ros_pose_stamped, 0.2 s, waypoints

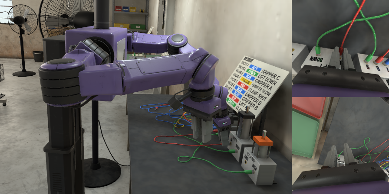R 426 -360 213, 14 14 -98, -70 72 0, 23. L 574 -32 44, 27 4 -96, -16 99 0, 12. Base. Camera 305 -1079 541, -6 95 -30, 100 8 5
right_pose: {position: {x: 0.4259, y: -0.3597, z: 0.2134}, orientation: {x: -0.375, y: 0.922, z: 0.038, w: 0.092}}
right_gripper: {position: 0.0231}
left_pose: {position: {x: 0.5743, y: -0.0321, z: 0.0436}, orientation: {x: -0.079, y: 0.987, z: 0.011, w: 0.139}}
left_gripper: {position: 0.0120}
base: {forward: 0.0000, left: 0.0000, turn_left: 0.000}

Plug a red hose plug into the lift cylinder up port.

right_pose: {position: {x: 0.4267, y: -0.3598, z: 0.2130}, orientation: {x: -0.375, y: 0.922, z: 0.038, w: 0.091}}
left_pose: {position: {x: 0.5785, y: -0.0314, z: 0.0434}, orientation: {x: -0.079, y: 0.987, z: 0.011, w: 0.141}}
left_gripper: {position: 0.0001}
